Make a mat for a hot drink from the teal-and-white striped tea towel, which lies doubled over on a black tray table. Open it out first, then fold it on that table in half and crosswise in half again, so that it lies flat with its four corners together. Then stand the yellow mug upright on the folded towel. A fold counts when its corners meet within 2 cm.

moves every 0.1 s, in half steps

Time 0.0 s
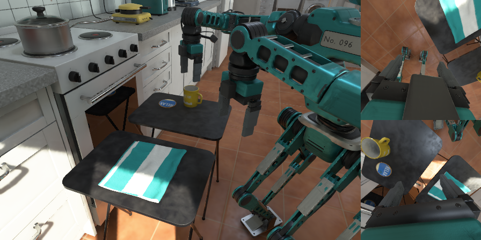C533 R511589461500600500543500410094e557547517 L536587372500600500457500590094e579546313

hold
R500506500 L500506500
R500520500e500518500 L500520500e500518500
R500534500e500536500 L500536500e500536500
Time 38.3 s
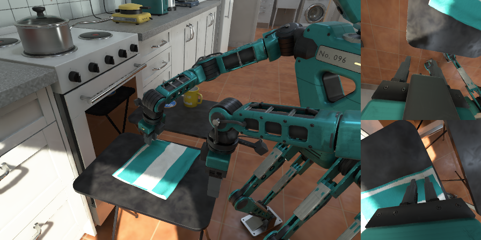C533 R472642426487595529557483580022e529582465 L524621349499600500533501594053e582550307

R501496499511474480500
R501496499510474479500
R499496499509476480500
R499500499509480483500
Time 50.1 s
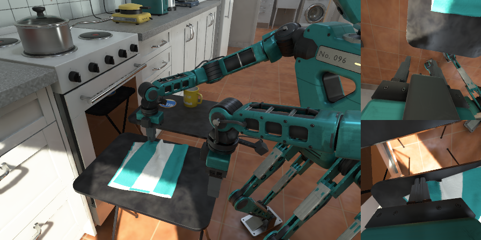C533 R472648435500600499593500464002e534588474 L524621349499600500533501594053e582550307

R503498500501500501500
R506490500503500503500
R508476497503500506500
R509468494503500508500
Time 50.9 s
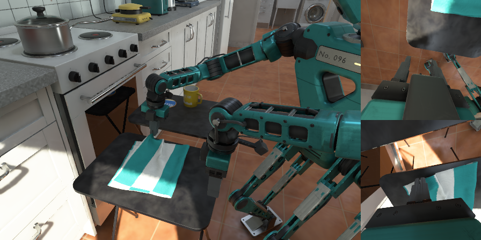C533 R475639433491600503593509464002e536587480 L524621349499600500533501594053e582550307

R501490499
hold
hold
hold
R509484494503502503500
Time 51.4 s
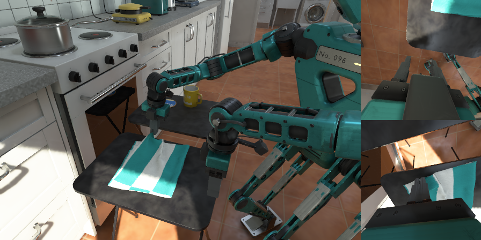C533 R475638433490599503593510464002e536587480 L524621349499600500533501594053e582550307

R520466486504504507500
R533448479507504513500
R541440473507506516500
R552444468508508517500
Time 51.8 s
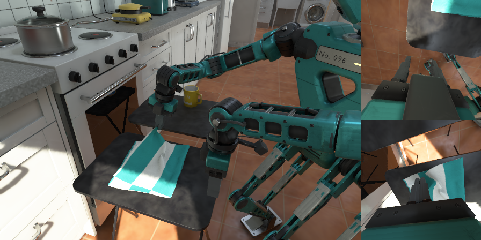C533 R482627429481598508590520461002e536586482 L524621349499600500533501594053e582550307

R562456461508508517500
R571468455508508517500e493498484
R574480452508508517500e483484480
R574494452510508516500e476480473
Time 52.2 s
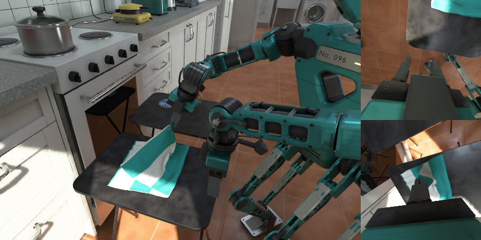C533 R497619419468594515583535457002e535585480 L524621349499600500533501594053e582550307

R572510454508508514500e475482463
R569526456507506513500e479486459
R567538459507506510500e480490449
R561544462506506509500e485496445
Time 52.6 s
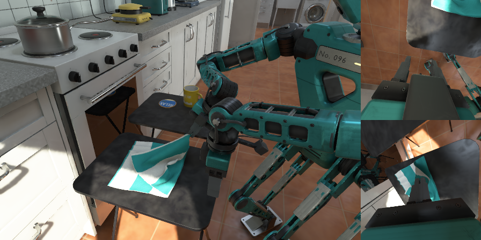C533 R513624410460588523577547456002e530581470 L524621349499600500533501594053e582550307

R554546463506504509500e489500443
R541546473504504507500e493500450
R530544482503502506500e496502462
R523542486503502503500e497502469
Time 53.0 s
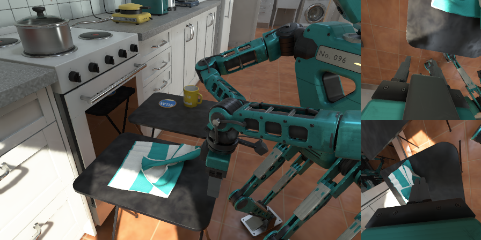C533 R522634404455585527572553455002e528582459 L524621349499600500533501594053e582550307

R517542489503502503500e497498472
R516540490e499496473
R516538490500500503500e499498473
R513530493e501504479
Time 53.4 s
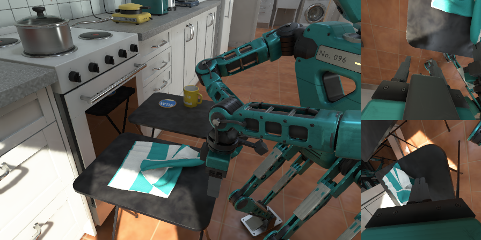C533 R526643401453584529571555455002e527581453 L524621349499600500533501594053e582550307

R507520496501500501500
R503510497
R501504499
hold
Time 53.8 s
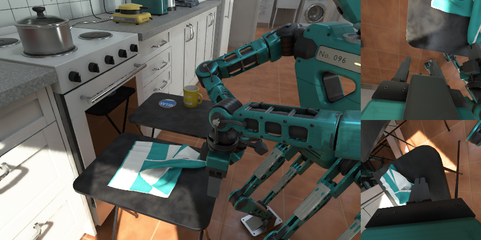C533 R527646400453583530570556456002e528583451 L524621349499600500533501594053e582550307

hold
R504496499500500500524
R506494497
R509492494
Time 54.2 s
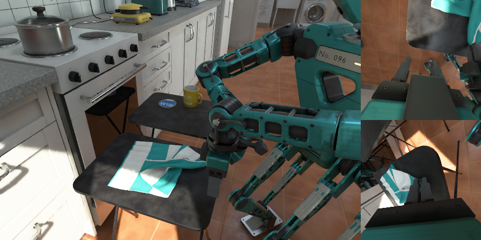C533 R528645400453583530570556456013e528583451 L524621349499600500533501594053e582550307

R510490493e496490484
R513490490e494484480
R513490490e496486482
R510494496e499494487
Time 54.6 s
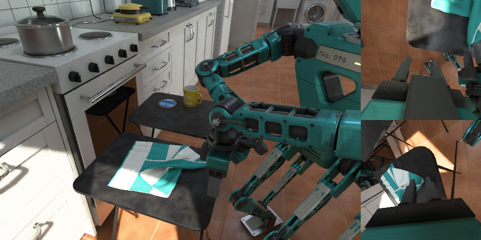C533 R531643398453583529570556456026e527580447 L524621349499600500533501594053e582550307

hold
R500500500
hold
R500498500 L500500500500500500476
R501484499e494484494
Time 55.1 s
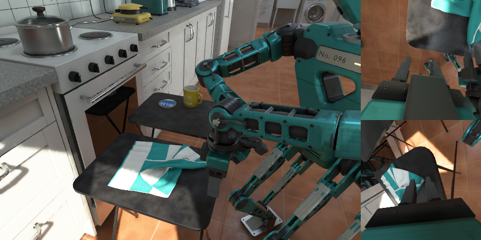C533 R531643398453583530570556456026e527580447 L524621349499600500533501594047e582550307

R504466499e490474493
R501454501501496499500
R493448507504490496500
R479456518507482490500
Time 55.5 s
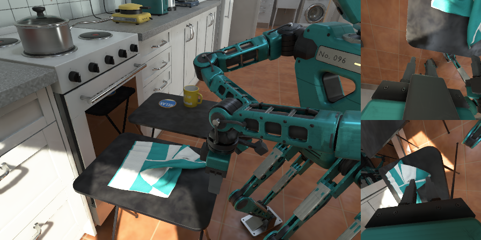C533 R530632399453584529574555461026e525574448 L524621349499600500533501594029e582550307

R467470527510474487500
R460476531510470487500
R459478532511468486500
R459480535511468486500
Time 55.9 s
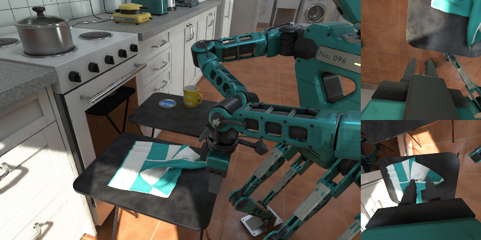C533 R521627406456586525586548484026e522565459 L524621349499600500533501594029e582550307

R457482537511468486500
R457480537511468486500
R457480534511468486500
R457484531511468486500
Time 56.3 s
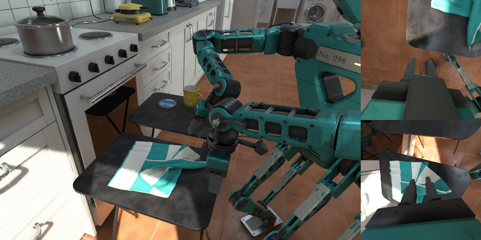C533 R512623414460589522592539510026e523558472 L524621349499600500533501594029e582550307

R456490530511468489500e508470537
R453498527511466494500e508476531
R450504521511466497500e508490525
R450508518513466499500
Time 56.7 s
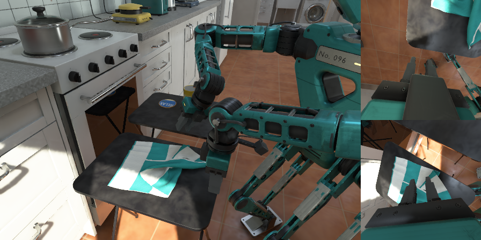C533 R501623419459589520587532537026e525554479 L524621349499600500533501594029e582550307

R449510517511464500500
R449510517511464500500
R450510518513464499500 L500500503
R449510517511464500500 L501500516500504500500
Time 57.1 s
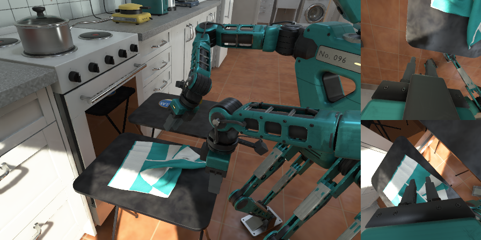C533 R490625423454588516573527562026e527553483 L524621350499600500533501594029e582550307

R450510515510466499500 L501502533500508500500
R450510515511466500500 L503504554500514500500
R452510517511464500500 L503506571500518500500
R453512515511464500500 L503506579499520499500
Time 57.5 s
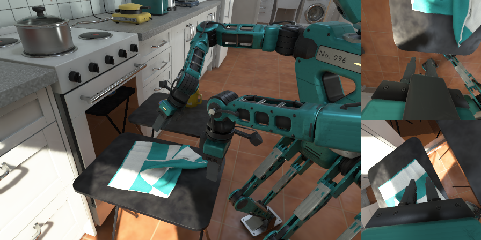C533 R479627427451587510554520582026e528553486 L525622363499600500544501590029e579551313

R456512513511466500500 L503506579500520500500e473500552
R463514508511466503500 L503506579500518500500
R469514506511466506500 L503506579500518500500
R473516504511466506500 L503510576501520499500
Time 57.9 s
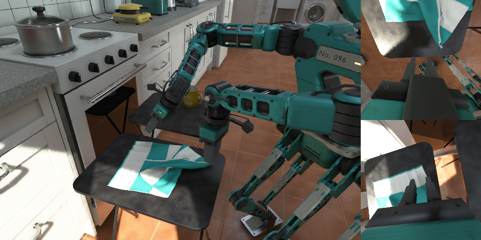C533 R471630429447585505530513594026e528553486 L525624381500600499557501582029e573552325

R475516503511464506500 L503514571500520500500
R476518501511464506500e500500500 L504522564501520501500
R476518501510466507500e500500500 L505526557501520501500
R476514499510466507500e500500500 L505528551500520500500
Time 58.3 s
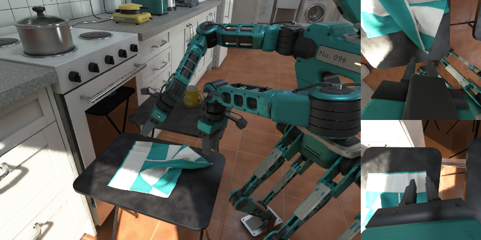C533 R465634429443582497503506600026e529554487 L526629394500600500569500572029e570556337

R477514500508468506500 L505528548500518500500
R482512501507476504500 L503522537500514500500
R489510500506482503500 L503516525500510500500
L501508513
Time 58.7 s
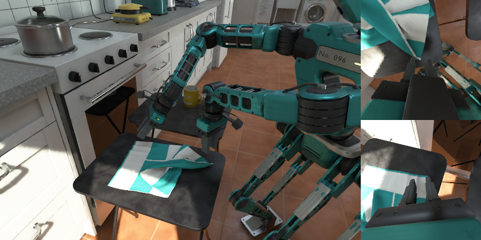C533 R462637429442581491485500599026e528554486 L527633402500600500576500565029e569560345

hold
R500500500500500500500
L500500500
R497502500 L500502500
R492508503 L501516504500502500500
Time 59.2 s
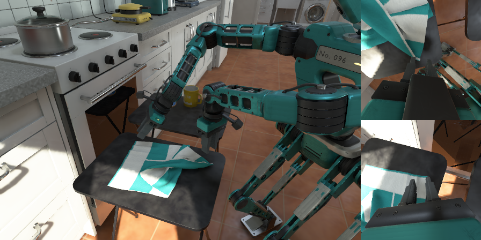C533 R461637429442581491485500599026e528554486 L527634402500600500576500565029e569560345

R487516507 L504532507500504500500e501512510
R484522510 L507542510500504500500e501518516
R483524508 L507546510500504500500e504524516
R489522506 L504540507
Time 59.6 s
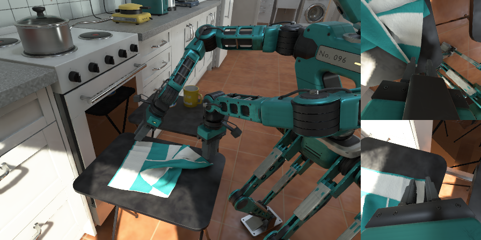C533 R458642431442581491485500599026e528556484 L528643404500600500578500563029e570564348

R496518501 L499530501
R500514500 L493518496
R500510500 L490510493
R500508500 L490506493
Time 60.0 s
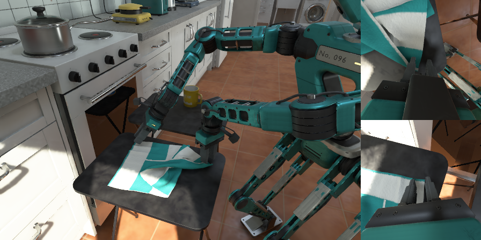C533 R458645431442581491485500599026e527558483 L526647403500600500578500563029e571567350

R500510500 L492508494
R500510500 L496510496
R500508500 L499508499
L500504500
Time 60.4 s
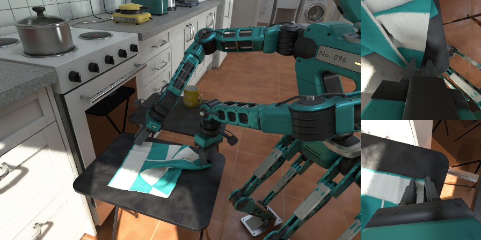C533 R458646431442581491485500599026e527559482 L526649402500600500578500563029e571569350

R501504501
L500502500
hold
R500504500501500499474 L500502500500500500472
hold
R501504501500500500500
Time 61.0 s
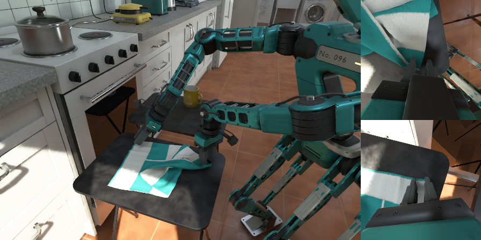C533 R458646430442581491485500599017e527559482 L526649402500600500578501563023e571569350

R500504503
hold
hold
hold
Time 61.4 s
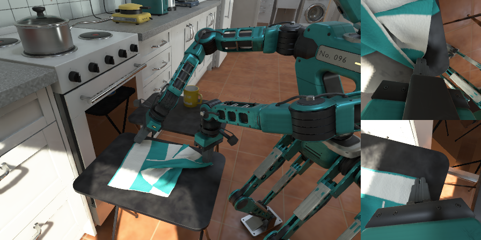C533 R458646431442581491485501599002e527559482 L526648402500600500578501563000e571569350

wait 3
L500498500500500500530
L500494500
L500490500
L500484500
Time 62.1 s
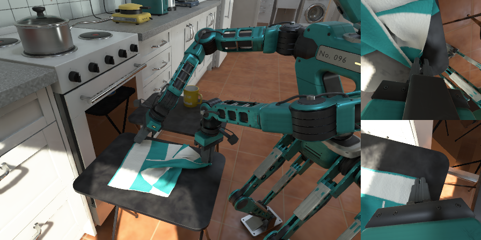C533 R458646431442581491485501599002e527559482 L526647402500600500578501563016e571568350

L500484500
L500486500
hold
hold
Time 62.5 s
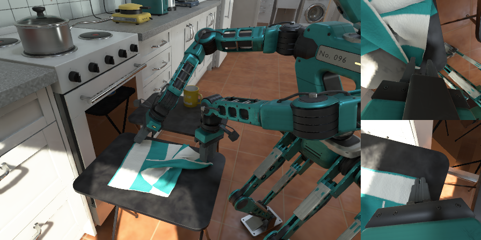C533 R458646431442581491485501599002e527559482 L526644403500600500578501563030e570566349

hold
L499506499
L499512499
L497516500
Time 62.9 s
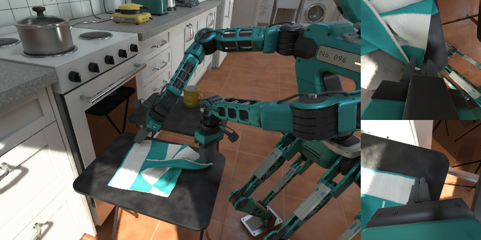C533 R458646431442581491485501599002e527559482 L526646402500600500578500563030e570567349

L497516500
L499516499
L500514500
hold
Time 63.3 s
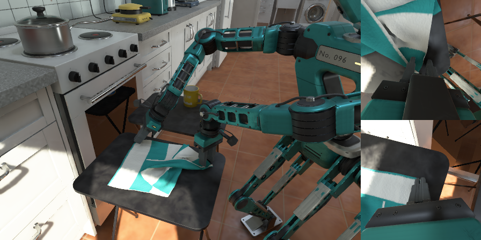C533 R458646431442581491485500599002e527559482 L525649402500600500578501563030e571569350

hold
L500504500500502500470
hold
hold
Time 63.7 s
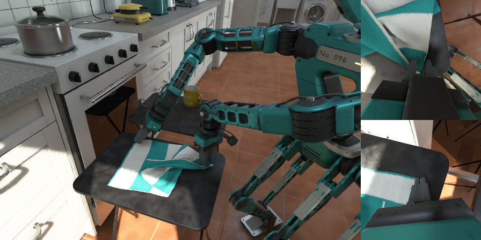C533 R458646431442581491485501599002e527559482 L525649402499600499578501562020e571569350

hold
hold
hold
hold
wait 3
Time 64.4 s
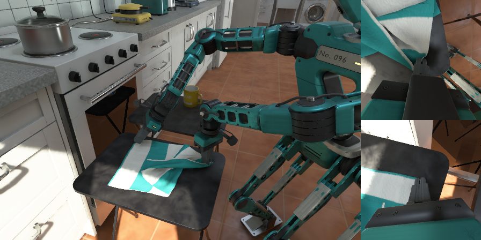C533 R458646431442581491485500599002e527559482 L525649402499600500578501562002e571569350

R499498501 L500496497
R497488500 L500486497
R494474500 L499474499
R492464497 L501464499500498500500e494472489
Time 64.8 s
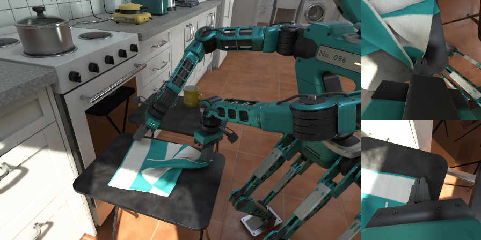C533 R457643431442581491485500599002e527558483 L525644402499600500578501562002e571567349

R484456493500500503500 L500456492500494500500
R479448490499502504500 L500450486500490500500
R472440483499502507500 L499440479501484499500
R463434477500502508500 L496434473501480499500
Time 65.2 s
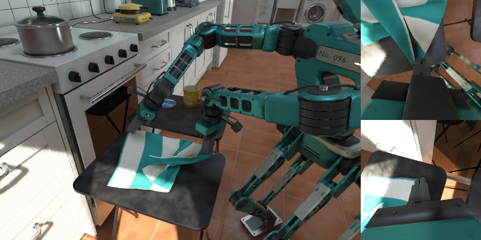C533 R451630427438578491486500599002e527553483 L525632398499600500572501570002e570560343

R459430473500504511500 L494430469500478500500
R458428472499504513500e490474476 L496430467500476500500e500452469
R459430470499502510500 L493432465499476499500
R461430466499502510500 L492432460499478499500
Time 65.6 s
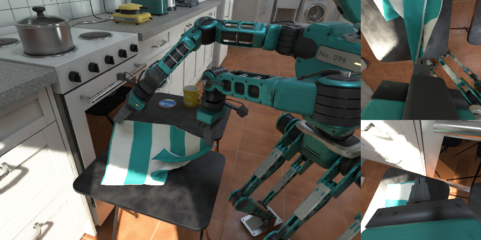C533 R442614421432573492488500599002e525548478 L524616391499600499558501581002e570550336

R462432459499502510500 L489434455501482499500
R463434452500502508500 L485436448500484500500
R465436448500502508500 L483438443500484500500
R466436446499502507500 L483438443500486500500
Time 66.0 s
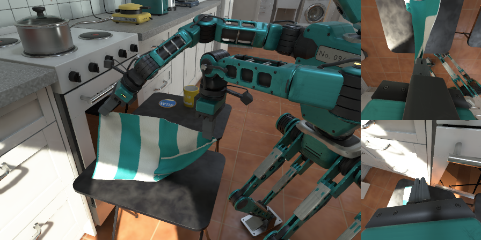C533 R435602412428569492489500599002e522544468 L521604381499600500549500587002e572543328

R466438446499502507500 L482438442500486500500
R466440446500502508500 L483442443500486500500e513464479
R469446446e497486432 L482448445500488500500
R473452445500502506500 L480452443500490500500
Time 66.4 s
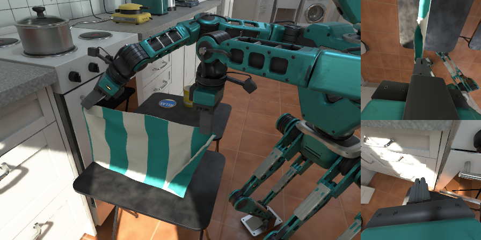C533 R428589399425566493491500600002e521542454 L517591368499600500540500592002e575536322

R476456448499502507500 L480458443499490499500
R479464450499502507500 L483464449499492499500
R482470462500502506500 L486470460500494500500
R487480473 L490480470500496500500
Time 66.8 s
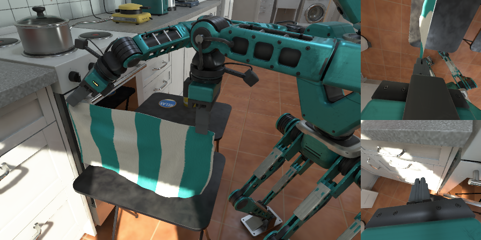C533 R423579388422562494492500600002e522542439 L513582356500600500534500594002e577533320

R493490487500500503500 L494490486
hold
L500500500
hold
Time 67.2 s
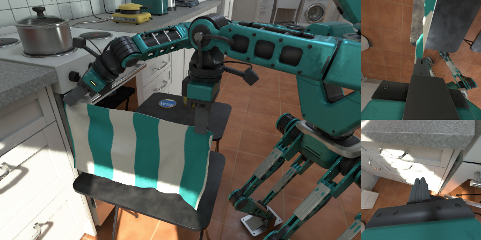C533 R422579387421562494492500600002e523542437 L513581355500600500534500594002e577533320

R500500500 L500502500500498500500
hold
hold
hold
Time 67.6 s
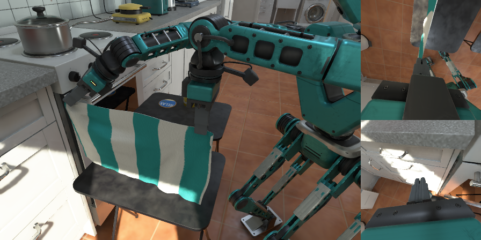C533 R422579387421562494492500600002e523542437 L513581355500600500533500594002e577533320

hold
hold
hold
hold
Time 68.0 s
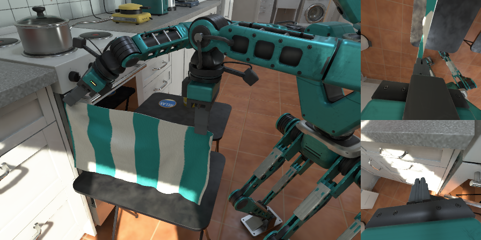C533 R422579387421562494492500600002e523542437 L513581355500600500533500594002e577533320

hold
hold
hold
hold
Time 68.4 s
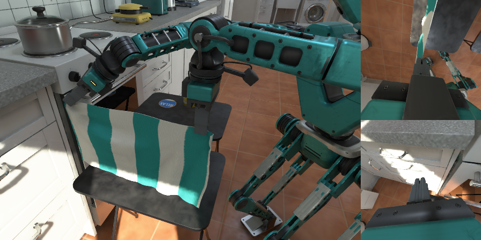C533 R422579387421562494492500600002e523542437 L513581355500600500533500594002e577533320

hold
hold
hold
hold
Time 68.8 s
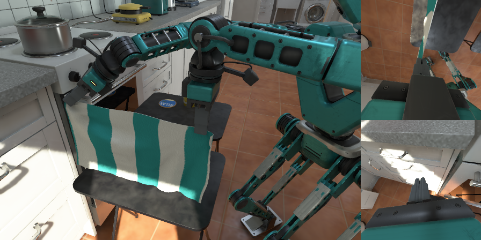C533 R422579387421562494492500600002e523542437 L513581355500600500533500594002e577533320

hold
hold
hold
hold
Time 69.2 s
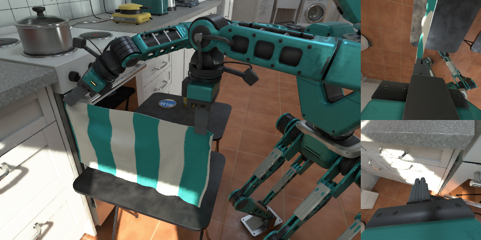C533 R422579387421562494492500600002e523542437 L513581355500600500533500594002e577533320

hold
hold
hold
hold
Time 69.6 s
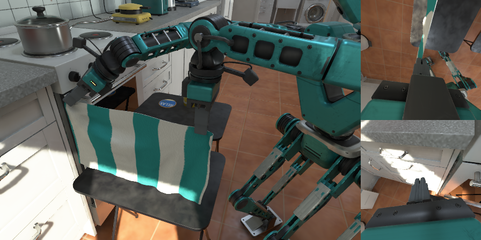C533 R422579387421562494492500600002e523542437 L513581355500600500533500594002e577533320

hold
hold
hold
hold
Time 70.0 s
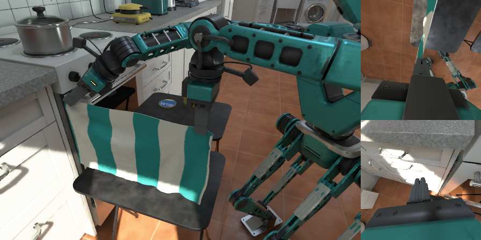C533 R422579387421562494492500600002e523542437 L513581355500600500533500594002e577533320

hold
hold
hold
hold
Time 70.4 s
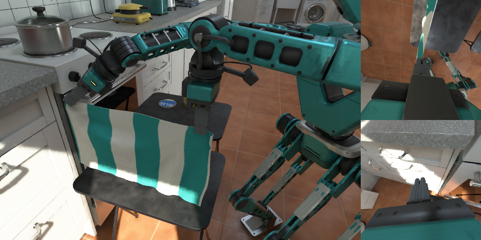C533 R422579387421562494492500600002e523542437 L513581355500600500533500594002e577533320

hold
hold
hold
hold
